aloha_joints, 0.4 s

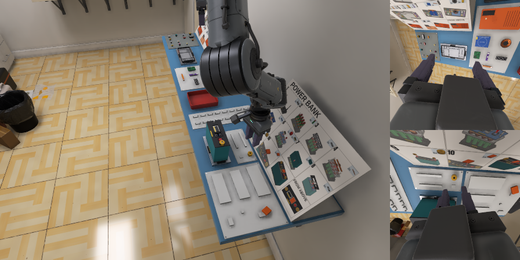R joints -33 44 -15 100 -36 -46 68, 160 -360 928, 0 -1 -100, -2 -100 1, 32. L joints -24 29 -12 125 5 -90 -7, 325 329 1114, 20 30 -93, -41 -84 -35, 94. Torso joints 757. Base. Camera -316 -783 1622, 32 60 -73, 88 -48 0
[-0.415, 0.506, -0.204, 2.182, 0.092, -1.572, -0.129, 1.00, -0.584, 0.760, -0.253, 1.744, -0.630, -0.798, 1.189, 0.34, 0.757, 0.000, 0.000, 0.000]

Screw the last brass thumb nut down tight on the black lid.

[-0.415, 0.505, -0.203, 2.182, 0.092, -1.572, -0.130, 1.00, -0.434, 0.825, -0.484, 1.618, -0.533, -0.707, 0.718, 0.34, 0.757, 0.000, 0.000, 0.000]
